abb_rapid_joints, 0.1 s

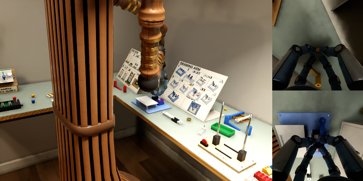R joints -49 11 8 94 -2 -105 91, 479 124 78, 0 0 -100, 65 -76 0, 21, tips 0 -20 179, 22 0 180, 0 20 179, -20 0 179. L joints -10 70 117 53 91 56 135, 762 437 44, 0 0 -100, -100 -5 0, 24, tips 0 22 179, 22 0 179, 0 -22 179, -22 0 179. Torso joints 528. Base. Camera -525 -964 652, 57 74 -36, 80 -59 4
T_ROB_R: MoveAbsJ [-49.1,11.2,7.5,94.1,-1.7,-104.9,90.5], vmax, fine, tool0;
T_ROB_R: g_MoveTo 21.1;
T_ROB_R: Set_thumb [0.0,-20.3,179.2];
T_ROB_R: Set_index [21.8,0.0,180.0];
T_ROB_R: Set_middle [-0.1,20.5,178.8];
T_ROB_R: Set_ring [-20.1,0.0,179.3];
T_ROB_L: MoveAbsJ [-9.6,70.4,117.4,52.7,90.5,56.5,134.7], vmax, fine, tool0;
T_ROB_L: g_MoveTo 24.5;
T_ROB_L: Set_thumb [0.0,22.1,179.1];
T_ROB_L: Set_index [21.6,-0.3,178.8];
T_ROB_L: Set_middle [0.0,-22.0,178.9];
T_ROB_L: Set_ring [-21.5,-0.3,178.8];
Set_torso [527.5];
Set_base [0.0,0.0,0.0];

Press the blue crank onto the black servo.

T_ROB_R: MoveAbsJ [-47.9,10.6,7.5,98.5,-1.6,-108.9,86.7], vmax, fine, tool0;
T_ROB_R: g_MoveTo 15.8;
T_ROB_R: Set_thumb [0.0,-17.3,178.2];
T_ROB_R: Set_index [16.8,0.0,178.0];
T_ROB_R: Set_middle [-0.1,17.4,177.8];
T_ROB_R: Set_ring [-16.1,0.0,177.3];
T_ROB_L: MoveAbsJ [-9.7,70.4,117.4,52.9,90.6,56.5,134.6], vmax, fine, tool0;
T_ROB_L: g_MoveTo 24.6;
T_ROB_L: Set_index [22.0,-0.4,179.0];
T_ROB_L: Set_middle [0.0,-22.4,179.1];
T_ROB_L: Set_ring [-21.9,-0.4,178.9];
Set_base [0.0,0.1,0.0];
